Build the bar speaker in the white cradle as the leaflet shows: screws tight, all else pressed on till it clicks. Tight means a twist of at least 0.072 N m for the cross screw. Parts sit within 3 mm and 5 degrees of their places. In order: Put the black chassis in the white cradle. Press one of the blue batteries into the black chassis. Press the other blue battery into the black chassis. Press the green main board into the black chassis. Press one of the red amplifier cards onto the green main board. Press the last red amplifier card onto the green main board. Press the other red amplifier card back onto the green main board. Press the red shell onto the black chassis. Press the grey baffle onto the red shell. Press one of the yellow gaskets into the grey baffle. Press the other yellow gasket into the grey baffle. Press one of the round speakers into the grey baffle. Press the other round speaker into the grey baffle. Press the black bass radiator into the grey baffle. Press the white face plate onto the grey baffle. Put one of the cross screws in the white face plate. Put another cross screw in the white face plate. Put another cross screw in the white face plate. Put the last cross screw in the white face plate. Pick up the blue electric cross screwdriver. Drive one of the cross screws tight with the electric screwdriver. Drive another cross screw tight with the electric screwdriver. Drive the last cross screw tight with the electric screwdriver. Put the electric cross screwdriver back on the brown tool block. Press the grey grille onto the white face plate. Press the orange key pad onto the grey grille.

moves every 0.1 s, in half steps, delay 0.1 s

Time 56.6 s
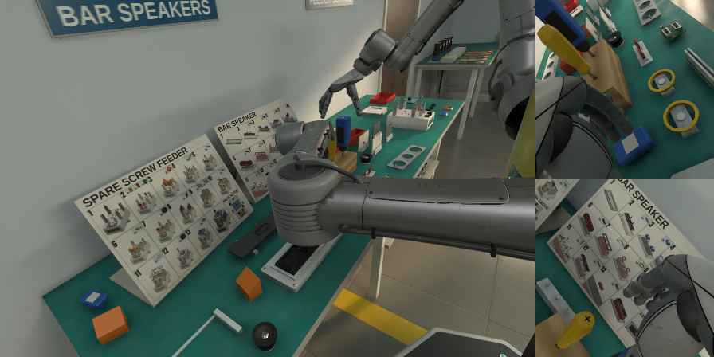C530 R552578493500600500405500530104t509490633i525612635m507613635r489613631e642473462 L523619447500600499449499414055t513485634i525413635m507413635r489457571e508558341

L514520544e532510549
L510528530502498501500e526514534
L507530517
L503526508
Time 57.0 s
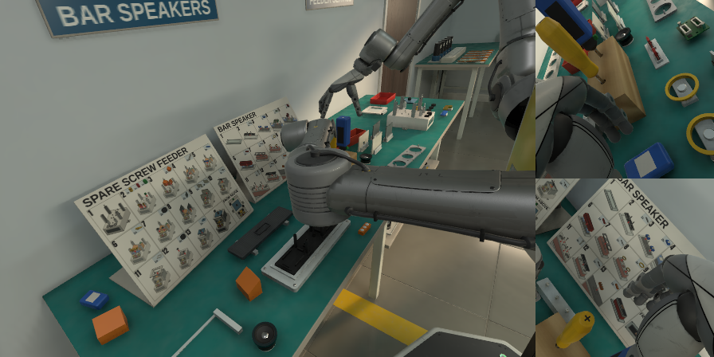C530 R552578493500600500405500530104t509490633i525612635m507613635r489613631e642473462 L526624456500600499451499413055t513485634i525413635m507413635r489457571e514560349

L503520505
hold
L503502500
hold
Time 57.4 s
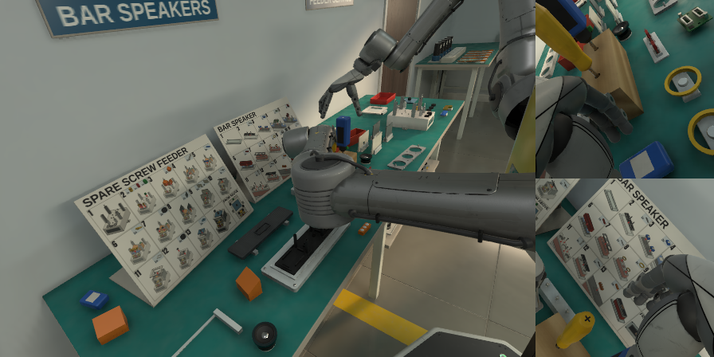C530 R552578493500600500405500530104t509490633i525612635m507613635r489613631e642473462 L526628457500600499451499413055t513485634i525413635m507413635r489457571e515562350

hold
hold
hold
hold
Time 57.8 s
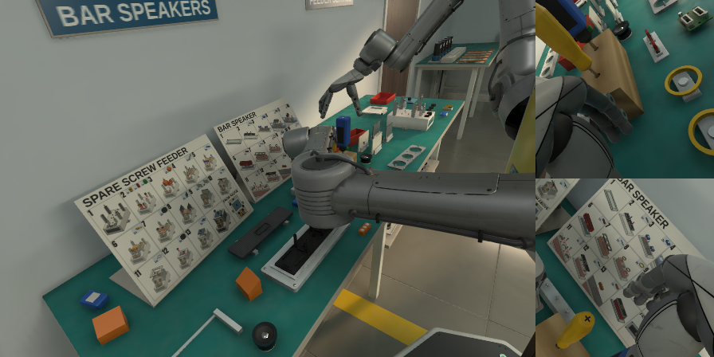C530 R552578493500600500405500530104t509490633i525612635m507613635r489613631e642473462 L526628457500600499451499413055t513485634i525413635m507413635r489457571e515562350

L495496493
L488496492t500499500
L481498488503502500500i500501500m500501500
L473498485
